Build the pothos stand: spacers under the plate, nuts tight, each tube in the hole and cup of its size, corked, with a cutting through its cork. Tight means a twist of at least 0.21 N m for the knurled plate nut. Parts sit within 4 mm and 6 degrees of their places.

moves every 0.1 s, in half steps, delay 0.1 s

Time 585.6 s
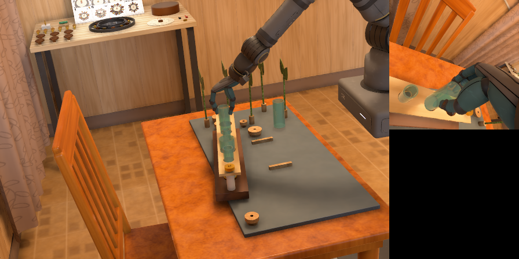C526 R503671627498600497410500543027t514518605i518558606m503557605e590575622

R502506502499500504500
R504510501
R504512501499500504500
R503516504
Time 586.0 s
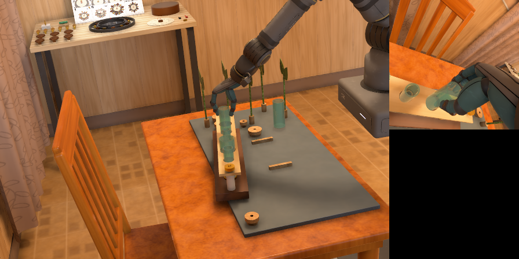C526 R504673627496600496410498543027t513518604i518558606m503557605e590576620

R500518502
R500520502
R498520500
R500522500
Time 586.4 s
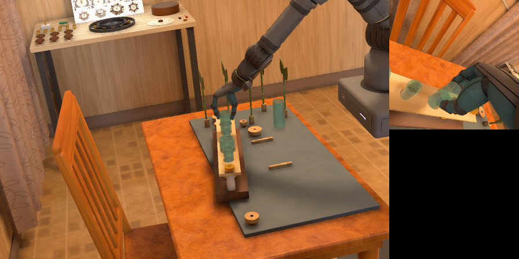C526 R504676628495600496410497543027t513518604i518558606m503557605e589577618

R498522500
R500520500
R500516500
R500512500
